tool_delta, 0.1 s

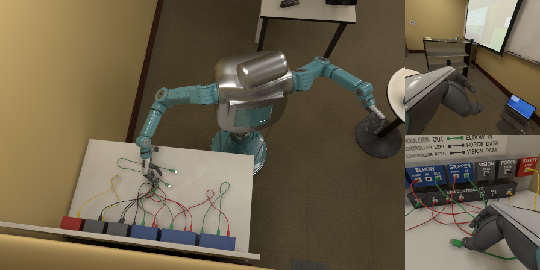R -331 1704 442, 59 71 -38, -54 0 -84, 17, tips 15 25 125, 15 70 125, 6 43 74. L 835 1547 646, -22 64 -73, -96 0 28, 17, tips 15 -25 124, 15 -70 126, 7 -43 74. Base. Camera 1781, -4 92 38, 100 4 0

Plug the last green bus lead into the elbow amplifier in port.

R506500508500500500499t500500500i500500500m500500500 L500500500500500500501t500500500i499500499m500500500 B500500500
